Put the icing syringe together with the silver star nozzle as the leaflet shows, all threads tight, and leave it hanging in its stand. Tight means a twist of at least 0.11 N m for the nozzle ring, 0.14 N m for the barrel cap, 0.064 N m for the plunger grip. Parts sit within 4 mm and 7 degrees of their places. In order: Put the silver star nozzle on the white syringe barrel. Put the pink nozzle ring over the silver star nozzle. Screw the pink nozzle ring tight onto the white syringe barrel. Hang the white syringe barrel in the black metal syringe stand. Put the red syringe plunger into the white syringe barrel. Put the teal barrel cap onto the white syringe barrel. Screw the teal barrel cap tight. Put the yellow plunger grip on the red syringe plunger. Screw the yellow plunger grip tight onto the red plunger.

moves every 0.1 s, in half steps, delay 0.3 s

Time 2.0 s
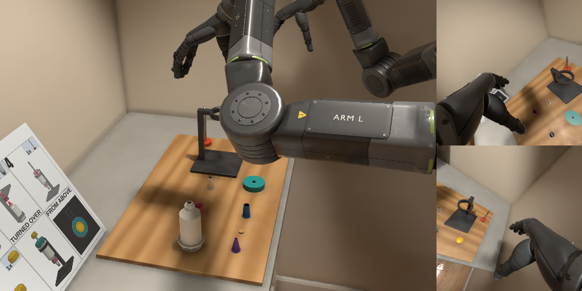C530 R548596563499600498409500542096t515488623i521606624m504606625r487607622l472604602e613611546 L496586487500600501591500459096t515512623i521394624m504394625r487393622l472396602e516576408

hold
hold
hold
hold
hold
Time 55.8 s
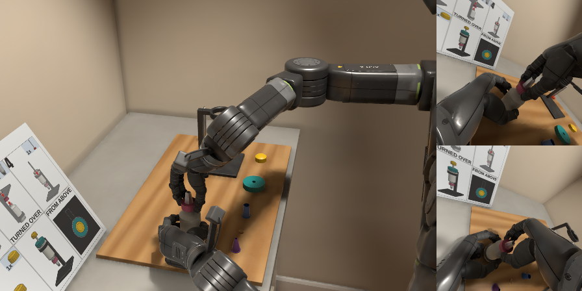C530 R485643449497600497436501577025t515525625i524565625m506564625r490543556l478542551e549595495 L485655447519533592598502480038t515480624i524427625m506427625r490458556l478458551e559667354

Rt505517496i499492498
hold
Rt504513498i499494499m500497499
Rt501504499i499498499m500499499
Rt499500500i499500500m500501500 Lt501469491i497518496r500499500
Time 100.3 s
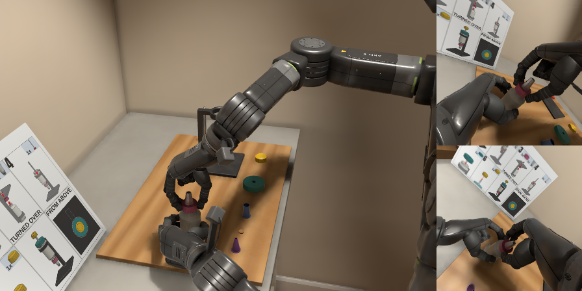C530 R484644449500600498402500520025t514524624i524565625m506563625r490543556l478542551e553589511 L486655447519533592598502480038t515480624i524427626m507427625r490457556l478458551e560666354

R502498501500538500500
R504498501502538501500
R504498501502538501500
R502498501500538500500
R502498501500538500500
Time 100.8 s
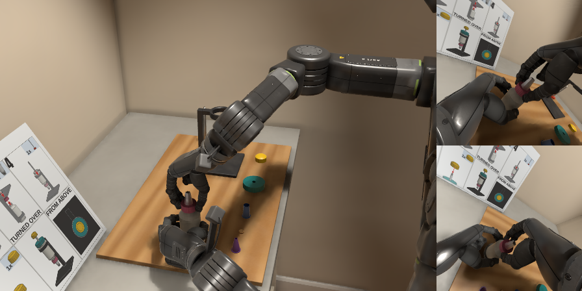C530 R484644449499600499414500552025t515524624i524565625m506563625r490543556l478542551e550591503 L485655447519533592598502480038t516480624i524427626m507427625r490457556l478458551e560666354

R502498501500540500500
R502498501500534500500e495494463
R502498501500526500500
R502498501502516501500
R504498501500508500500
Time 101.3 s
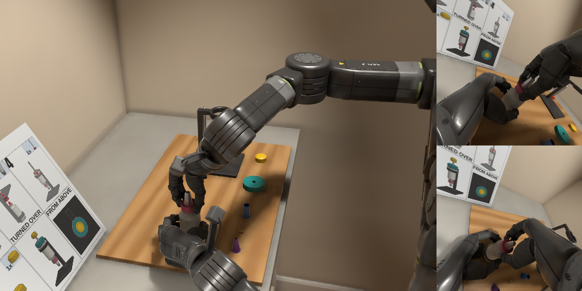C530 R484644449499600500437500577025t515524624i524564625m506563625r490543556l478542551e549592493 L485655447519533592598502480038t516480624i524427626m507427625r490457556l478458551e560666354

hold
hold
R502498501
hold
hold
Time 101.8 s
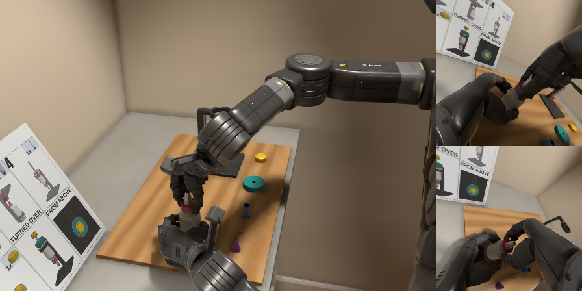C530 R485644449499600500443500582025t515524624i524564625m506563625r490543556l478542551e548592491 L485655447519533592598502479038t516480624i524427626m507427625r490457556l478458551e559666354

R502498501500504500500
R502498501500510500500
R502498501500512500500
R502498501500512500500
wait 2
Rt502516496i498492497m500494498
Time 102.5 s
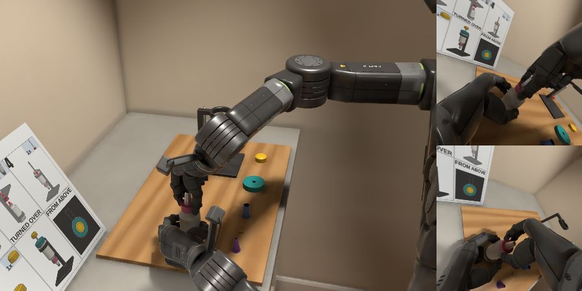C530 R485644449499600500449500586025t515524624i524564625m506563625r490543556l478542551e548592489 L485655447519533592598502479038t516480624i524427626m507427625r490457556l478458551e560666354

Rt501505499i499497499m500498499
Rt500499500i500501500m500501500
Rt500499500m500501500
Rt501499500i500502500m500502500
Rt501498500i500503500m500502500
Rt501495500i500507500m500508500r500499501l500499501
Rt500493500i500509500m500513500r500499502
Rt500496500m500510500r500498506l500499504
